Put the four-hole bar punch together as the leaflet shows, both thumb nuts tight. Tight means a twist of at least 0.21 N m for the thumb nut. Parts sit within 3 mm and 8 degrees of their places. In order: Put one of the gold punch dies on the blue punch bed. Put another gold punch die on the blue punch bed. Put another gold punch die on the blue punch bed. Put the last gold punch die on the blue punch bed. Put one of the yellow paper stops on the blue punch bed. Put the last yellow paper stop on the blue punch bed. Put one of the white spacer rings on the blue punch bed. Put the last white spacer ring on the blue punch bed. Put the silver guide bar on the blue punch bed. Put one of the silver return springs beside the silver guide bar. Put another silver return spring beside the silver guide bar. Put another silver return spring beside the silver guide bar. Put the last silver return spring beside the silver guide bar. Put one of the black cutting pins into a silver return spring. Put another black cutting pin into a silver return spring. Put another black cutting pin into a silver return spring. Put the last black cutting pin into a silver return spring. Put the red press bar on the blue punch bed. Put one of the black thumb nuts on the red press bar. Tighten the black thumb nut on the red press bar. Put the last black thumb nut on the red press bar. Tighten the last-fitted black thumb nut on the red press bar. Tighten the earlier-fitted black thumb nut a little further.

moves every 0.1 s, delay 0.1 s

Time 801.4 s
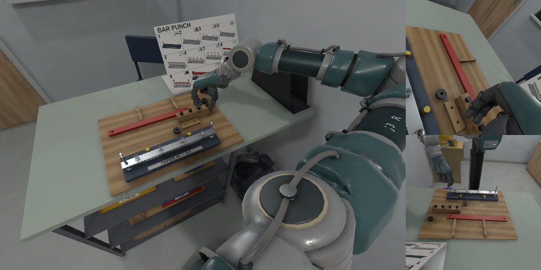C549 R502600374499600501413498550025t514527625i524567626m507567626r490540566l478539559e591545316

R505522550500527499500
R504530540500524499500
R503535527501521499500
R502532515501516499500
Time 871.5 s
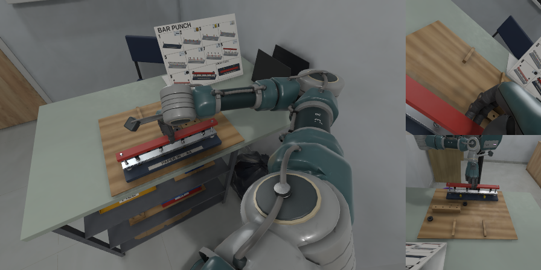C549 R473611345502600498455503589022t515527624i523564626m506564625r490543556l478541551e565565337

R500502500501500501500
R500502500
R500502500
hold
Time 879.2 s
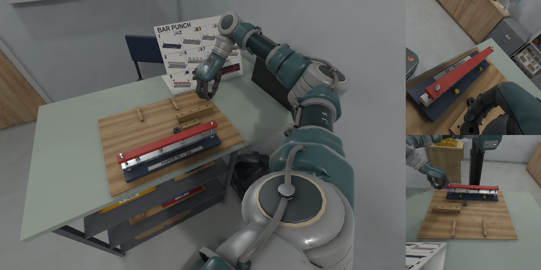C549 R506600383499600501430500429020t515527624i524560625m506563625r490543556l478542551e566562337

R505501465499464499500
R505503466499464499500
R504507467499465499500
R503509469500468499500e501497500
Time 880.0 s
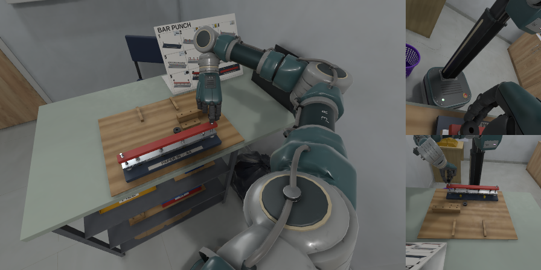C549 R509604362500600501505501400020t515527624i524560625m506563625r490543556l478542551e567561337

hold
R500499498
Ri499493497
hold
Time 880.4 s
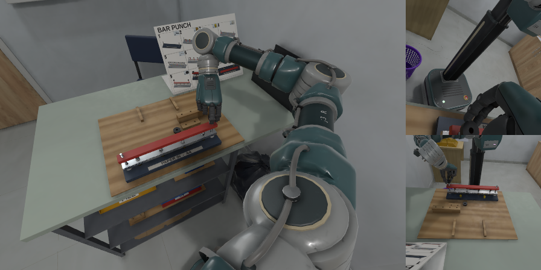C549 R509605361500600500506500400020t515526624i524560626m506563625r490543556l478542551e566561337

R500501499
R500503499
R500505499
R500506498
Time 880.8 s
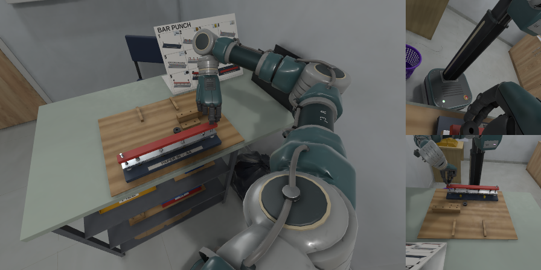C549 R509606361500600500506500400020t515526624i524560625m506563625r490543556l478541551e566561337

R500505498
Rt500515496
Rt500514496m500494497
hold
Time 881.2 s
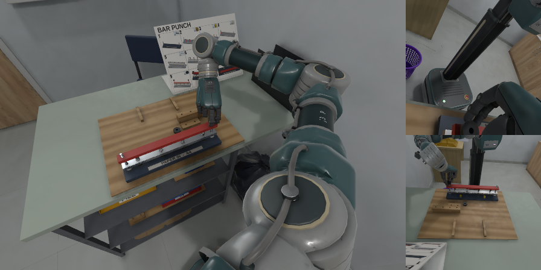C549 R509608361500600500506500400020t515526624i524560625m506563625r490543556l478542551e566561337

hold
R500501499t501513497
R500502499t501512497i499494498m500494498
R500503499
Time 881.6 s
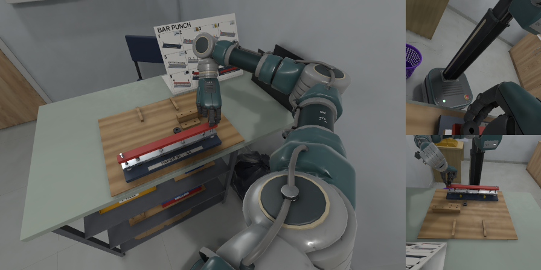C549 R509608361500600500506500400020t515526624i524560625m506564625r490543556l478541551e566561337

R500502499
hold
R500501499501504500500
R500501499501523500500
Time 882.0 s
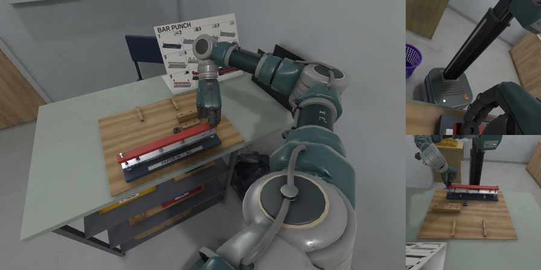C549 R509609361500600500505500400020t515527624i524560625m506564625r490543556l478542551e566562337

R501500499500544501500
R501500499500556501500t501514497i498493498m500492497
R501500499500558500500t502515496i498492497
R501500499500558500500t503515496m500490496
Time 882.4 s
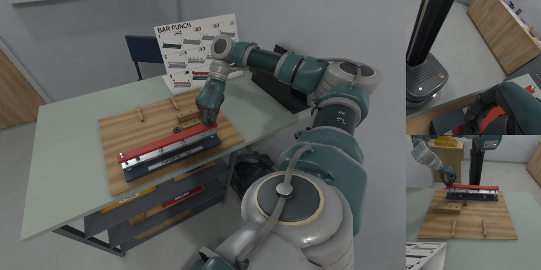C549 R509609361500600500447500416020t514527624i524560625m506565625r490543556l478541551e576557331

R502500500501559500500i498491497
R502500500501559500500
R503500499501557501500e525469464
R503500499501550501500
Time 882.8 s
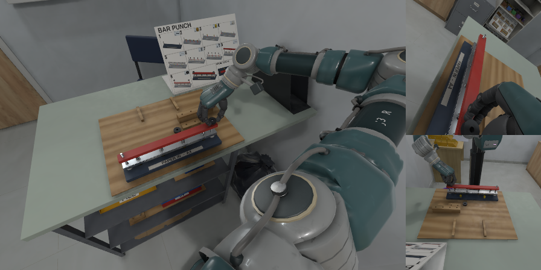C549 R509609361501600500402501482020t515528624i524561625m507565625r490543556l478541551e589544318

R503500500500542500500
R504501500500538500500
R504500499501534500500
R504500498501529500500e489463495
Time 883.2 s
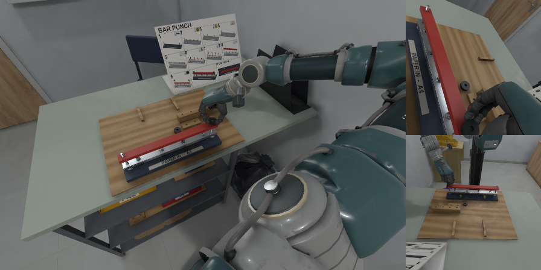C549 R509609362500600500409500541020t516529624i524562625m507565625r490543556l478541551e594533309

R503501498500526499500t500512497i498488496m499488496e491473498
R503501497499525499500e498495499
R504501497499528499500e508517499
R504501497500535499500e512534504
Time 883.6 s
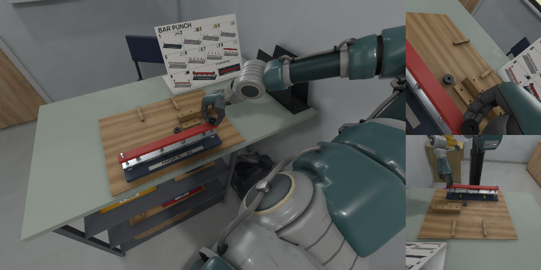C549 R509609361500600500430500571020t516529624i525562625m506566626r490543556l478541551e591523308

R504501497500542499500e505536512
R503501498500548499500e493534524
R503501497500554499500
R503501497500558499500t498511497i497487496
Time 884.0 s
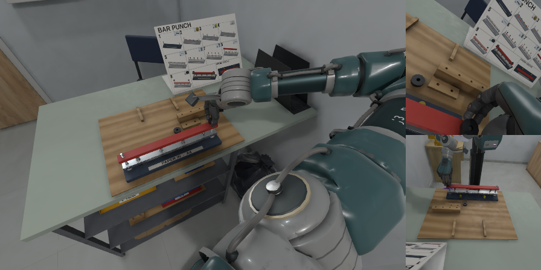C549 R508609361499600500483500599020t518529624i525563626m506565626r490543556l478541551e592537312

R503501497500559499500
R503501496499546498500
R503501495499527498500t497514496i497489496m500491496
R503501495499514498500
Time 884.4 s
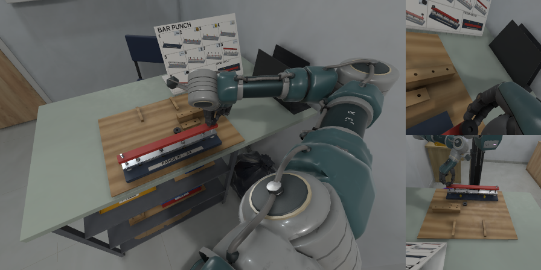C549 R509609361499600501552500586020t518528624i525561625m506564625r490543556l478541551e580554328

R503501495499509499500
R502501495499508499500
R502500495499509499500t496514496
R502500495499509499500
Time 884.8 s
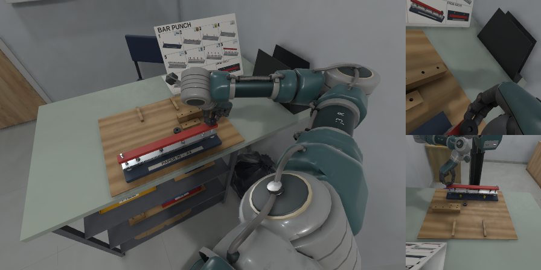C549 R509609361499600501563500578020t518528624i524562625m507564625r490543556l478542551e576558331

R502501495500509499500
R502500495500508499500e495501504
R502501495499508499500e493497505
R502501495499508499500t495514496e495493505
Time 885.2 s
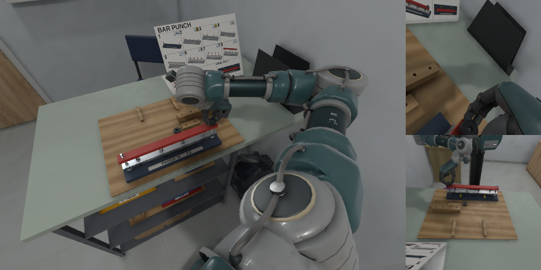C549 R509609361499600501572500570020t517528624i524562625m507564625r490543556l478542551e573560332

R502501495499509499500
R502501495499509500500
R502501495499508499500t497511497i498491497m499493497
R502500495499505499500t499504499i499497499m500497499
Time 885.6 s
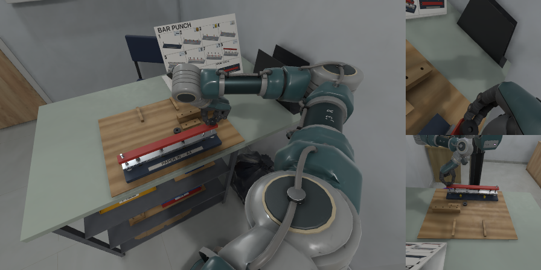C549 R509610361499600501580500560020t516527624i524562625m507564625r490543556l478541551e570559334

Rt501500500i500501500m500501500
R502501495499495500500t500499500i500501500
R502501496500488499500t499498500i500501500m500502500
R502500497500472499500t499498500i500501500m500502500
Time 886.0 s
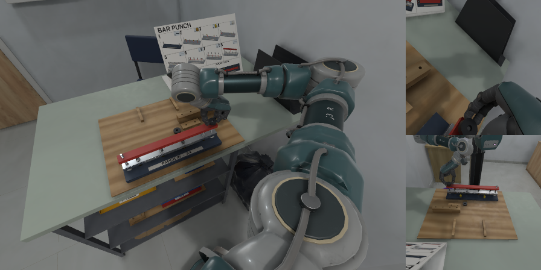C549 R509610361500600500579500562024t518526624i525565626m507566625r490543556l478541551e570557335

R501500498499455500500t499495500i499505500m500506500r500500501l500500501
R501499498500445500500t498492500i499510499m500508500r500498504l500499504
R500499498500443500500t498495500i499510499r500499504l500499503
R500499498500443500500t499498500i500505500r500498506l501498505
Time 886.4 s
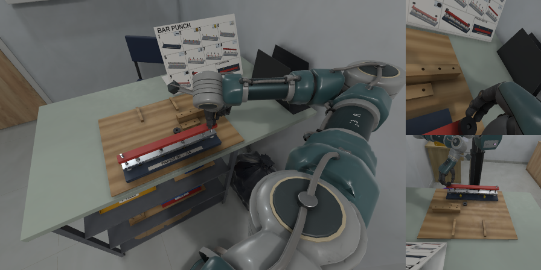C549 R509610361500600500526500596038t516519624i524572625m507572625r490542558l478541553e582554326

R500499498500444501500l500500503
R501499498501448501500i500498500r500500504l500500503e531510460
R501499499501453501500r500500502l500500502e521520470
R499499499500455502500r500500502
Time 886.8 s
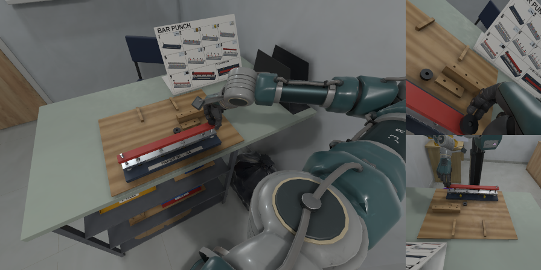C549 R509610361501600499453501588040t515519624i524574625m507574625r490541564l478540557e596551310

R500499500500458501500r500500502
R500499500501460501500r500500502l501500501e501501499
R499498500500459501500
R499499500500457501500
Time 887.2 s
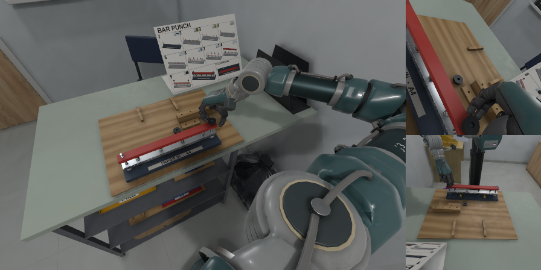C549 R509610361501600500411500546040t515519624i524574625m507574625r490540566l479540559e599554305

R500500500500454500500l500499501
R500500499500450500500
R499499499500446500500
R498499499500444500500
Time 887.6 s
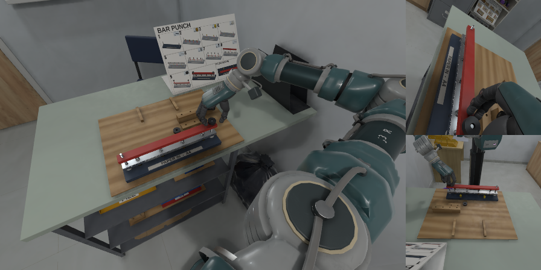C549 R509610361500600500402500479040t515519624i524574625m507574625r490540566l479539560e593555313

R498500499500444500500
R499500499500444500500
R500499498500443499500
R500500498500443499500
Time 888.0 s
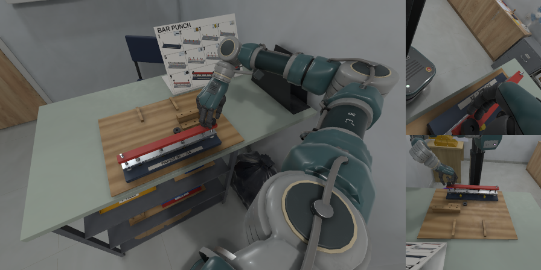C549 R509610361499600500447500415040t515519624i524574625m507574625r490540566l479539560e580555328

R500500498500447498500
R500499499500467498500
R501499499500487499500
hold
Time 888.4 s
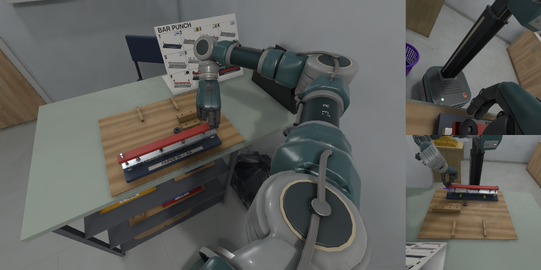C549 R509609361499600500505500400040t515519624i524574625m507574625r490540566l479539560e567555337

hold
R500500498501500499500
hold
R499500499t500505500i500496500m500495500
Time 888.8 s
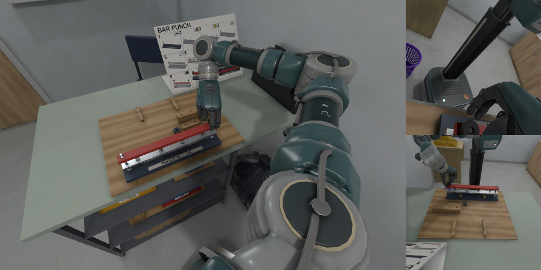C549 R509610361500600500506500400040t515519624i524574625m507574625r490540566l479539560e566555337

R498499500
R497499500t499505500i500496500m500495500
Rt499504500i500496500m500495500
Rt500504500i500496500m500495500
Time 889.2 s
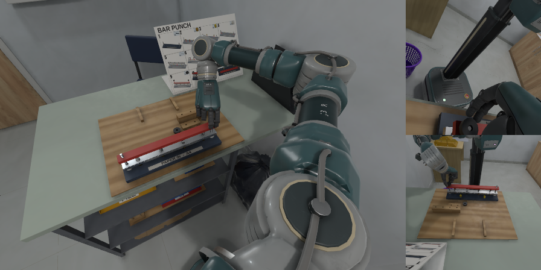C549 R508610362500600500505500400030t515524624i524570625m507569625r490540566l479539560e566555337

Rt500504500i500496500m500495500
R501499499t500505500i500496500m500495500
Rt500500499i500496500m500499500
R501499499500513500500t501506498i500498499m499497498r500500499l500500499
R501500499500535500500t502513497i499496499m499494497r500500497l501500498
